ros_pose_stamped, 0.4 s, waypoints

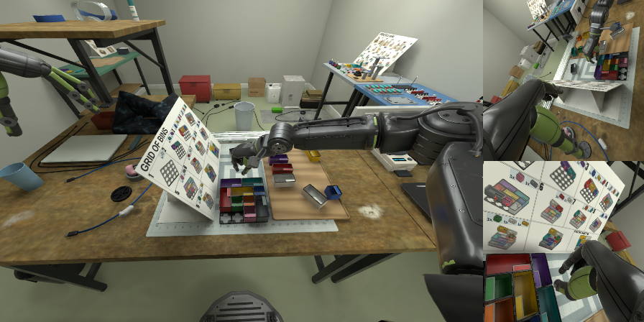R 511 -14 101, 3 8 -100, 61 78 9, 3, tips 15 33 124, 16 60 126, 6 43 74, -10 40 66, -21 40 59. L 397 337 387, 0 0 -100, -69 72 0, 96, tips 15 12 123, 21 -106 124, 4 -106 125, -13 -107 122, -28 -104 102. Base. Camera 106 -2 540, 72 -3 -69, -4 -100 0
right_pose: {position: {x: 0.5107, y: -0.0140, z: 0.1015}, orientation: {x: 0.326, y: 0.944, z: 0.045, w: 0.001}}
right_gripper: {position: 0.0034}
right_thumb: {thumb_x: 0.0151, thumb_y: 0.0335, thumb_z: 0.1245}
right_index: {index_x: 0.0157, index_y: 0.0602, index_z: 0.1256}
right_middle: {middle_x: 0.0063, middle_y: 0.0434, middle_z: 0.0738}
right_ring: {ring_x: -0.0103, ring_y: 0.0402, ring_z: 0.0658}
right_little: {little_x: -0.0214, little_y: 0.0400, little_z: 0.0588}
left_pose: {position: {x: 0.3972, y: 0.3371, z: 0.3870}, orientation: {x: 0.374, y: -0.927, z: 0.000, w: 0.001}}
left_gripper: {position: 0.0960}
left_thumb: {thumb_x: 0.0151, thumb_y: 0.0120, thumb_z: 0.1231}
left_index: {index_x: 0.0211, index_y: -0.1057, index_z: 0.1242}
left_middle: {middle_x: 0.0040, middle_y: -0.1062, middle_z: 0.1253}
left_ring: {ring_x: -0.0125, ring_y: -0.1069, ring_z: 0.1215}
left_little: {little_x: -0.0281, little_y: -0.1044, little_z: 0.1022}
base: {forward: 0.0000, left: 0.0000, turn_left: 0.000}

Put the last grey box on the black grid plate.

right_pose: {position: {x: 0.6087, y: -0.0090, z: 0.0880}, orientation: {x: 0.518, y: 0.853, z: 0.058, w: 0.031}}
right_gripper: {position: 0.0036}
right_thumb: {thumb_x: 0.0151, thumb_y: 0.0336, thumb_z: 0.1244}
right_index: {index_x: 0.0155, index_y: 0.0605, index_z: 0.1255}
right_middle: {middle_x: 0.0063, middle_y: 0.0435, middle_z: 0.0740}
right_ring: {ring_x: -0.0104, ring_y: 0.0400, ring_z: 0.0657}
right_little: {little_x: -0.0215, little_y: 0.0392, little_z: 0.0595}
left_pose: {position: {x: 0.3968, y: 0.3373, z: 0.3869}, orientation: {x: 0.374, y: -0.927, z: 0.000, w: 0.001}}
base: {forward: 0.0001, left: -0.0001, turn_left: 0.000}
